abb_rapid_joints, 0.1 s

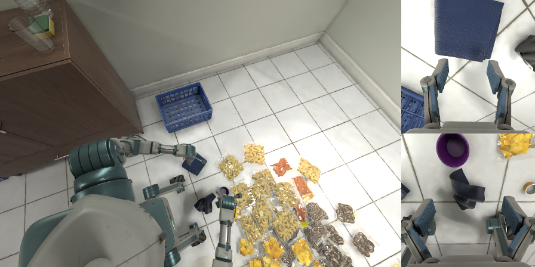R joints 55 14 -65 78 27 -77 57, 450 -42 202, 0 0 -100, 0 -100 0, 96. L joints 24 28 -26 87 22 -68 -28, 377 282 152, -1 1 -100, -79 -62 0, 59. Torso joints 13. Base. Head 67 69. Camera 355 53 1231, 14 33 -93, 92 -39 0
T_ROB_R: MoveAbsJ [55.1,13.8,-65.4,78.1,26.7,-77.0,56.8], vmax, fine, tool0;
T_ROB_R: g_MoveTo 96.0;
T_ROB_L: MoveAbsJ [24.4,27.9,-26.4,87.0,21.9,-68.0,-28.3], vmax, fine, tool0;
T_ROB_L: g_MoveTo 58.7;
Set_torso [12.6];
Set_base [0.0,0.0,0.0];
Set_head [66.9,68.8];

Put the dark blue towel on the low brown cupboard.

T_ROB_L: MoveAbsJ [25.5,25.3,-29.2,80.1,20.1,-62.2,-31.1], vmax, fine, tool0;
Set_base [-0.1,0.1,0.0];
